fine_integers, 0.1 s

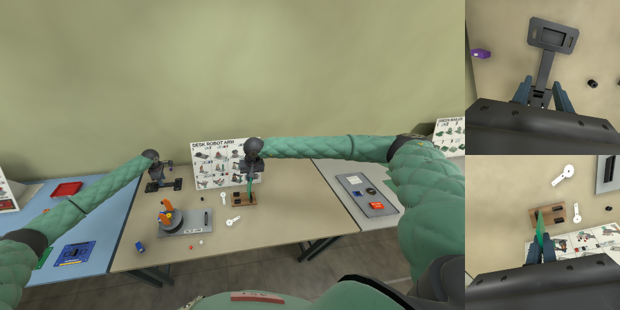R 619 -168 210, 0 0 -100, 3 100 0, 5. L 794 336 54, 1 0 -100, -100 -1 -1, 42. Base. Camera 147 -13 843, 72 -10 -69, -14 -99 0
61899,-16841,20982,397,31380,16,544,79402,33649,5383,-22255,22139,-80,4205,0,0,0

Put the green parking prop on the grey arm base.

59907,-11450,22332,391,31389,0,41,79448,33711,5301,-22262,22146,-78,4205,0,0,0
